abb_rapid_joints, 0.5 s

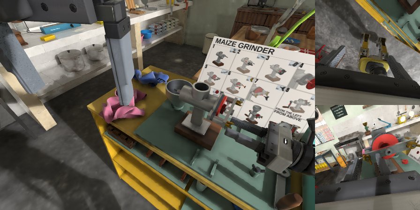R joints 59 75 -94 117 31 30 -144, 407 -137 161, 43 90 0, 90 -43 -9, 42. L joints 114 38 -61 122 -47 113 -82, 245 134 369, 0 0 -100, 0 -100 0, 110. Torso joints 429. Base. Camera 122 15 469, 73 13 -67, 18 -98 0
T_ROB_R: MoveAbsJ [58.9,74.7,-93.6,117.0,31.3,30.2,-144.1], vmax, fine, tool0;
T_ROB_R: g_MoveTo 41.8;
T_ROB_L: MoveAbsJ [114.1,38.3,-60.7,122.3,-47.0,113.1,-81.6], vmax, fine, tool0;
T_ROB_L: g_MoveTo 110.0;
Set_torso [429.3];
Set_base [0.0,0.0,0.0];

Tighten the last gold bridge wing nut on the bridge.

T_ROB_R: MoveAbsJ [58.9,73.6,-93.0,117.2,31.8,28.8,-144.1], vmax, fine, tool0;
Set_base [0.0,0.1,0.0];
